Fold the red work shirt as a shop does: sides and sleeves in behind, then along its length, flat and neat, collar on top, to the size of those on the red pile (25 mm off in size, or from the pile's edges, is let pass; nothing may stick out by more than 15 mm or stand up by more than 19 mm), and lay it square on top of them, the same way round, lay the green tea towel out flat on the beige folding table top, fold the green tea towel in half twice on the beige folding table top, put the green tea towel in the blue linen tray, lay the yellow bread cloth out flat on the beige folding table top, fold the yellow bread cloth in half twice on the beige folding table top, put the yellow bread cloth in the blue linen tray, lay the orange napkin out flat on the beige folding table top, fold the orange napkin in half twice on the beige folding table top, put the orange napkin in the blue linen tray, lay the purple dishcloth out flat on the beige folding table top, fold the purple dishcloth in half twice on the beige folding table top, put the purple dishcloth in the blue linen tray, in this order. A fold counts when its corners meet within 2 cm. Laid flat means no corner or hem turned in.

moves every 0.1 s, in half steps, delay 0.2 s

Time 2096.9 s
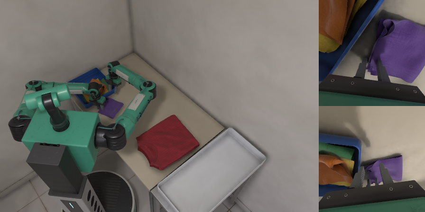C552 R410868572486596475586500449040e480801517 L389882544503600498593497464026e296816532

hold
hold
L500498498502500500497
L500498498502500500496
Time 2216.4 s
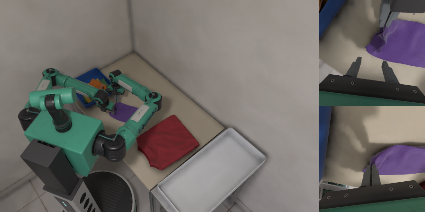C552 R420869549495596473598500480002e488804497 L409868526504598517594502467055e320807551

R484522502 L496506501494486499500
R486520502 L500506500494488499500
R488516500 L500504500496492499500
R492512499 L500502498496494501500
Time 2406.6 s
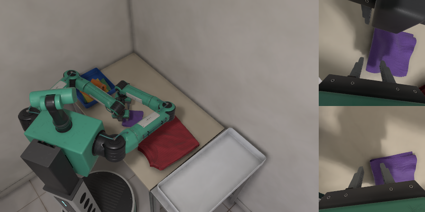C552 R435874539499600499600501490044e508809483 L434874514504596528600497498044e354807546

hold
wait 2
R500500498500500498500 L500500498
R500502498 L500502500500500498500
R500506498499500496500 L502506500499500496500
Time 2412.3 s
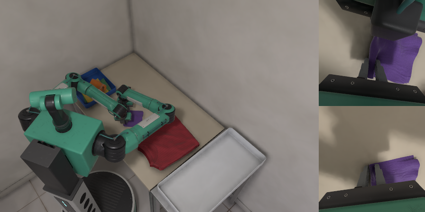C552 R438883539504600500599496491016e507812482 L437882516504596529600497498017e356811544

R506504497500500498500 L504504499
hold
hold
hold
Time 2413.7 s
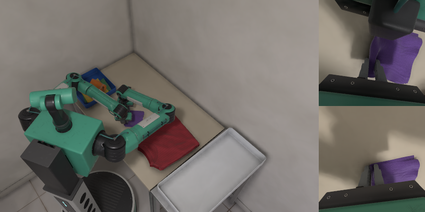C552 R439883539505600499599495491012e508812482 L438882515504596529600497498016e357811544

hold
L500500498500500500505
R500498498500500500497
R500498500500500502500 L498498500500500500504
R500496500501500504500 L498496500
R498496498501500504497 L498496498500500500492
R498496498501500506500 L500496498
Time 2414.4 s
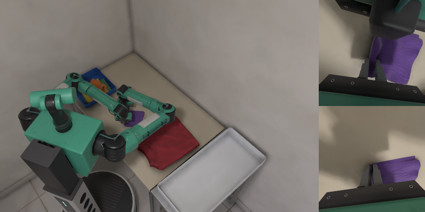C552 R440882539504600499599496491007e508812481 L438882516504596529600497498015e357810544

R498496498503500506504 L500496498500500502500
hold
R500496498500500502500
hold
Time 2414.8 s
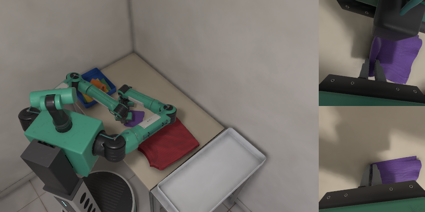C552 R439882539501600500600499491005e509812480 L438881515503596529600498498014e357810544

hold
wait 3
R498498498500500500495
hold
hold
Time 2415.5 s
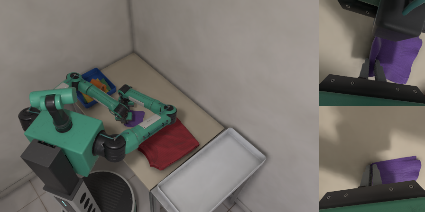C552 R439882539500600500600500491005e510812479 L438881515503596529600498498014e358810544

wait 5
R498496498 L498494498
R498492498 L498490498
R500484498 L500482500
R502476498 L500476500
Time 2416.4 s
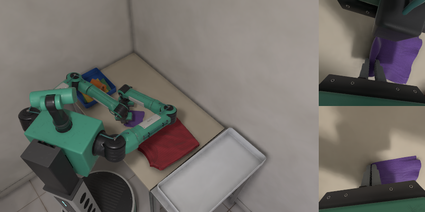C552 R439881539500600500600500491002e510812479 L438881515503596529600498498014e358810544

R502470498 L502470498
R502468498 L502468498
R502466500 L504466497
R504466499 L504466499
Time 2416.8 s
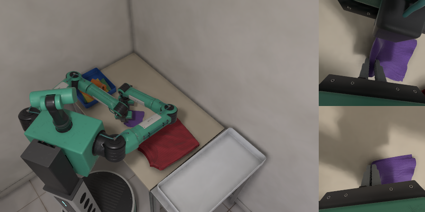C552 R440877538500600500600500491002e511810479 L439877515503596529600498498014e358808545

R504466499 L504466499
R506466497 L506466497
R506464497 L506466497
R506464497 L504466497
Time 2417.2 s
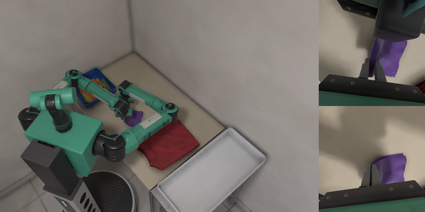C552 R441871539500600500600500491002e512807479 L440870515503596529600498498014e359804545

R506466499 L504466497
R506466499 L506466497
R506466497 L506468497
R504466497 L506466499
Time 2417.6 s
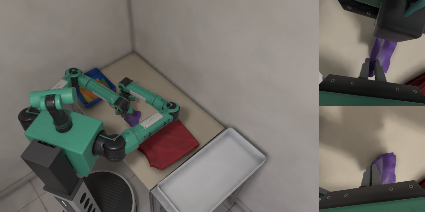C552 R443863538500600500600500491002e514803478 L441862515503596529600498498014e360799545

R504468497 L506466499
R504468499 L506466497
R506466499 L506466497
R506466499 L506466499
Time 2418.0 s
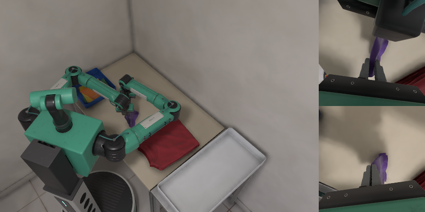C552 R444857538500600500600500491002e514800478 L443856515503596529600498498014e361796545

R506466497 L504466499
R504468497 L504466499
R504470497 L506468497
R504474497 L506474497
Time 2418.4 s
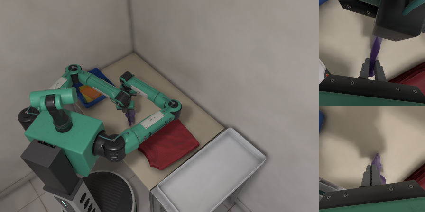C552 R446849538500600500600500491002e516796477 L444849515503596529600498498014e363791545

R502480498 L502482498
R500486498 L500486498
hold
hold
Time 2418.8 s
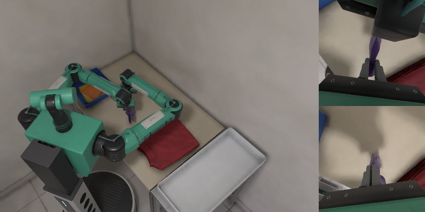C552 R447845538500600500600500491002e516794476 L446844515503596529600498498014e364790544

hold
hold
hold
hold
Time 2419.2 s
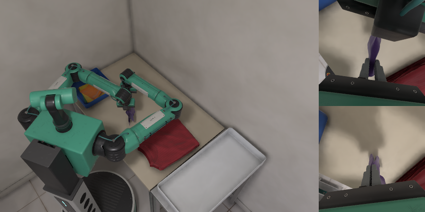C552 R447844538500600500600500491002e516794476 L446844515503596529600498498014e364789544

hold
hold
hold
hold
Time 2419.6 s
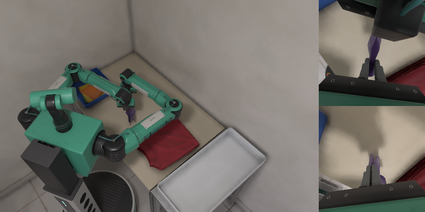C552 R447845538500600500600500491002e516794476 L446844515503596529600498498014e364789544

hold
B500500501
B500500509
B500500523
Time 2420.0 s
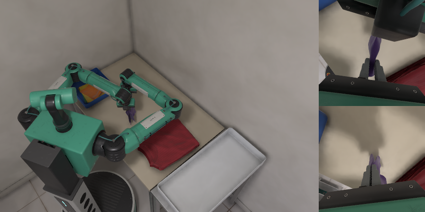C552 R447845538500600500600500491002e516794476 L446844515503596529600498498014e364789544

B500500540
L494498501 B500500554
B500499564
R498496498 B500499569
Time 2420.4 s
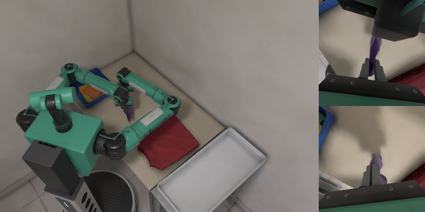C552 R439845542500600500600500497002e512794485 L440844519501596529600498504014e355789543

B500500570
B500500565
B500500555
B500500542
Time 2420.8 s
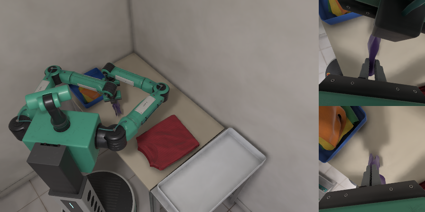C552 R414844552500600500599500516002e496794510 L418844529495596529597498523014e331789537

B500500525
hold
hold
hold
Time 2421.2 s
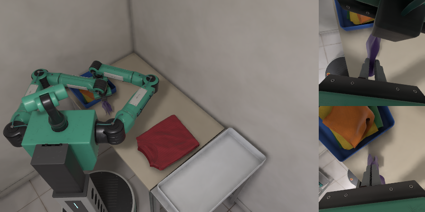C552 R396844555500600500596500528002e483794524 L403844533492596528593498535014e316789530

hold
hold
hold
hold
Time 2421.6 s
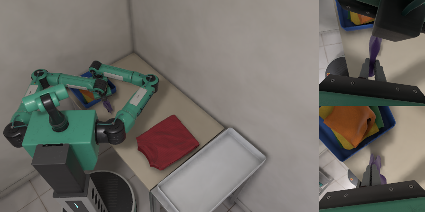C552 R396844555500600500596500529002e483794524 L403844533491596528593498536014e316789530

hold
hold
hold
hold
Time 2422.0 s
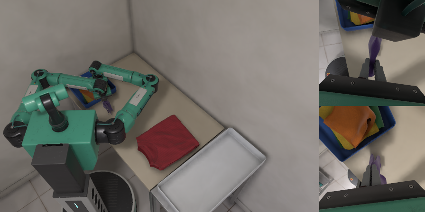C552 R396844555500600500596500529002e483794524 L403844533491596528593498536014e316789530

hold
hold
hold
hold
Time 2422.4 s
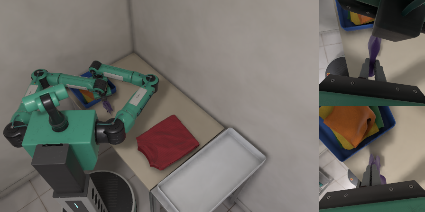C552 R396844555500600500596500529002e483794524 L403844533492596528593498536014e316789530

hold
hold
hold
hold
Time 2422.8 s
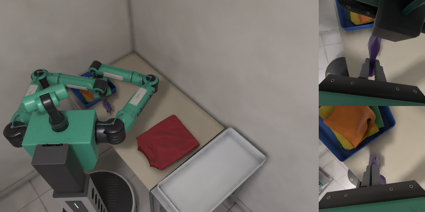C552 R396844555500600500596500529002e483794524 L403844533492596528593498536014e316789530

R498498498500502500500 L498498498500502500500
R500498500500506500500 L496498499500506500500
R500498502500510500500 L490498499500510500500
R501498504500514500500 L488496502500514500500
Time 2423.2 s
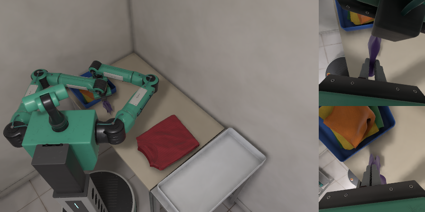C552 R396844555500600500596500527002e483794524 L403844533492596528594498534014e316789530

R499496506500518500500 L486496502500520498500
R499496508500522500500 L484496504500522498500
R501496508500524498500 L482496504500522500500
R501498508500524498500 L482496504500522500500
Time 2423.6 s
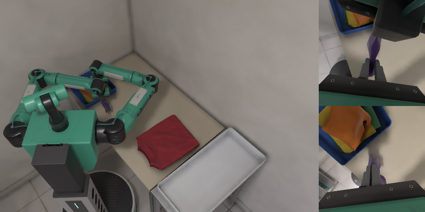C552 R396844557500600500599501514002e483794524 L401843534496596529598497521014e311788530

R501498506502524500500 L483496506500524500500
R501496506502522500500 L483496506500524500500
R503496506500522500500 L483498506500524500500
R503496506500524500500 L483498506500524500500
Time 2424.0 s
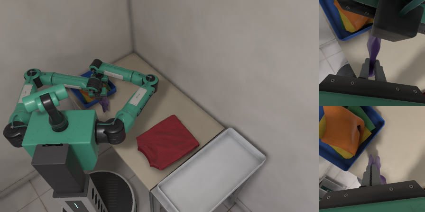C552 R397844559500600500600500499002e483794524 L398843536500596529600498507014e306788529

R503498506500524500500 L483498506500522500500
R501496506500524500500 L483496506500522500500
R501496504500524500500 L483496508500524500500
R501496504500524500500 L483496508500524500500
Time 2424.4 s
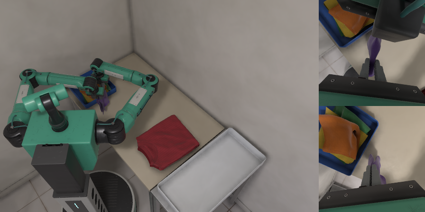C552 R398844560500600500598500482002e483794524 L395843537505596528599498490014e300788529

R503496504500522500500 L483496508500522498500
R503496504500522500500 L483496508500524500500
R502496502502524500500 L483496508500524500500
R502496502502524500500 L483498508500524500500
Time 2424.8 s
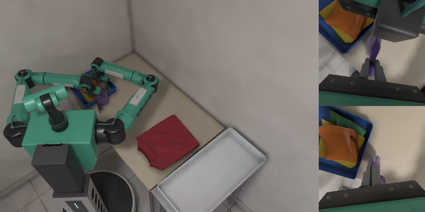C552 R398843562500600499593500464002e483794524 L391842540511596527596497471014e292788527

R502496502500524500500 L483498508500522500500
R500496502500524500500 L483496510500522500500
R500498500500524500500 L485496512502522500500
R502498500500522500500 L485496510500524500500
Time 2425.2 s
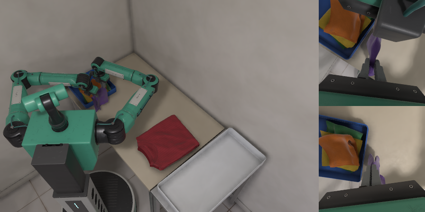C552 R399843563500600500585500448002e483794524 L387842542515596524589497455014e286788526

R502498500500520500500 L485498508500520500500
R500496500500518500500 L489498508500516500500
R500498500500512500500 L493498505500512500500
R500498500500508500500 L494498503500508500500
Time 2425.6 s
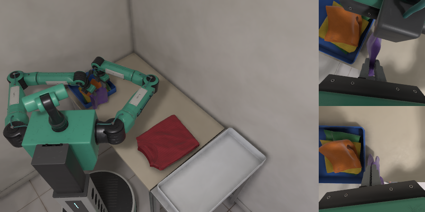C552 R399843563500600500578500437002e483795524 L385842544518596522582497443014e283788525

hold
hold
hold
hold
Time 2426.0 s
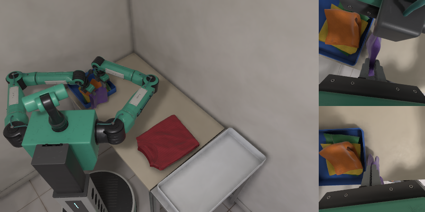C552 R399843563500600500574500433002e483795524 L384842545519596521579497439014e281788524

hold
hold
hold
hold
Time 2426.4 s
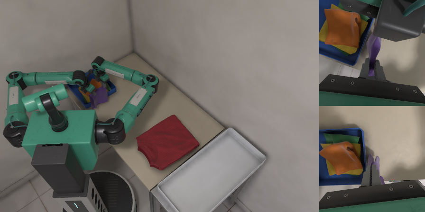C552 R399843563500600500574500433002e483795524 L384842545519596521579497439014e281788524

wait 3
R498498500 L498498500
R496500503 L496500503
R493500507 L493502509
R489502512 L490502514
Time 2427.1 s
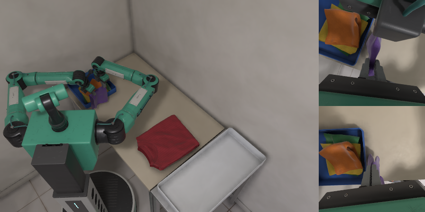C552 R399843564500600500574500433002e483795524 L384842545519596521579498439014e281788524

R488504516 L488504518
R487506520 L487506520
R487504520 L487506520
R486504518 L487504520
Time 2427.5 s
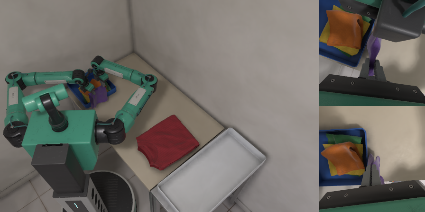C552 R397843566500600499574500433002e481795525 L383843548519596521579497439014e280789524

R486504518 L487504520
R487506520 L487504520
R487506522 L487506520
R487506520 L485506520
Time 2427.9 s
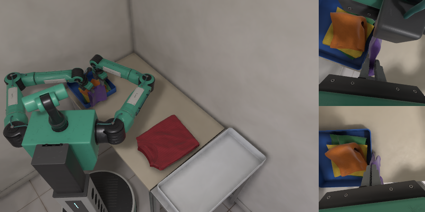C552 R395845571500600499575500433002e477795527 L380844553519596521579497439014e278790523

R487504520 L485506520
R487504520 L485504520
R485506520 L485506520
R484506518 L485506520
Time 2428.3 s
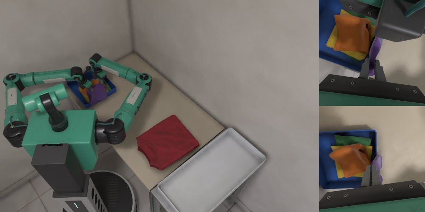C552 R391847576500600499574500433002e471796529 L377846558519596521579497439014e276791522

R484506518 L487506520
R486506518 L486504518
R486506518 L486504518
R487506520 L486506518
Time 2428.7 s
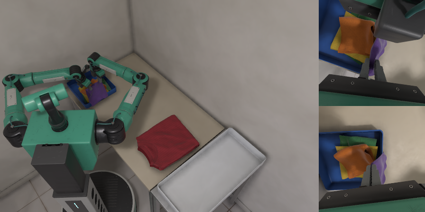C552 R389848580500600499574500433002e467796530 L374847563519596521580497439014e275792522

R487508520 L486506518
R484508518 L486508518
R484508516 L484508518
R484508516 L484510518
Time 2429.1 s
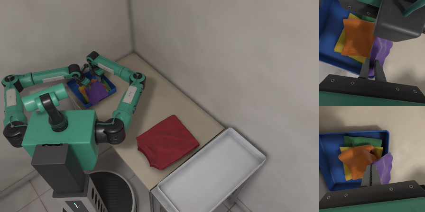C552 R386850585500600499574500433002e462797531 L371849567519596521579497439014e274793521

R486510518 L486510516
R488510518 L488510516
R490508515 L488510516
R489506512 L489508512
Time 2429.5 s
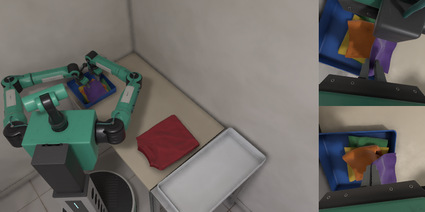C552 R383852589500600499574500433002e457798532 L368851571519596521579497439014e273794521

R493504507 L493504507
R497502505 L497502505
hold
hold
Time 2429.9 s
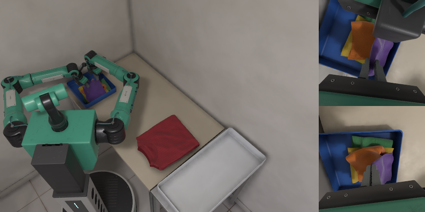C552 R380854592500600499575500433002e453798533 L366853574519596521579497439014e272795520

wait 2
R500498498 L500498498
R498500500 L498498500
R497502505 L497502505
R495504507 L495504507
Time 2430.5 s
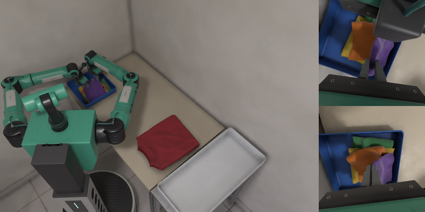C552 R380854592500600500574500433002e452799533 L365854574519596521579497439014e272795520

R493504509 L493506509
R491506509 L489506510
R491506509 L489508512
R491508509 L491508511
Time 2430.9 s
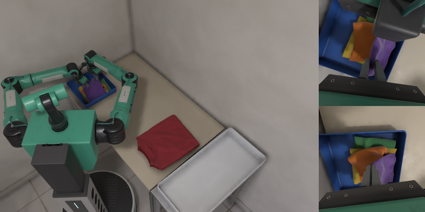C552 R379855594500600499575500433002e450799533 L364855576519596521579497439014e272796520

R491508509 L493508509
R491510509 L491508509
R491510509 L491510509
R491510509 L491510509
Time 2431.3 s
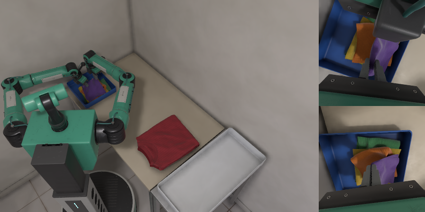C552 R377858597500600499574500433002e445800534 L362857579519596521579497439014e271797520

R493508509 L491510509
R493508509 L491508509
R493510509 L493510509
R493510507 L493510509
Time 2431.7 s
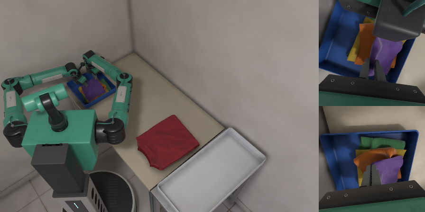C552 R375860599500600499574500433002e442801534 L360859581519596521579497439014e271798520

R493508507 L495508507
R495506507 L495506507
R499504504 L497504505
R498502500 L498502500
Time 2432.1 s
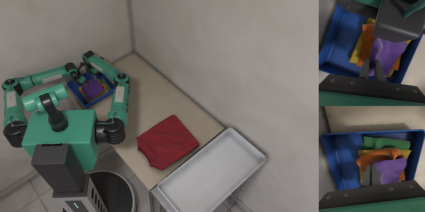C552 R373862601500600499574500433002e438801534 L359861584519596521579497439014e271799519

L500500498
hold
hold
hold
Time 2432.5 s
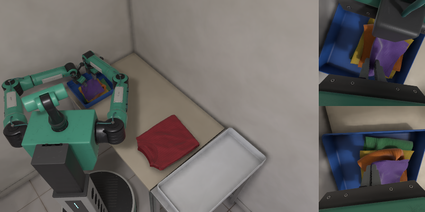C552 R373863602500600500574500433002e436802534 L358862584519596521579497439014e271800519

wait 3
R502498498 L500500498
R502500498 L500500500
R500504500 L498504502
R500506502 L498506502
R498508502 L498508502
R498510502 L499508504
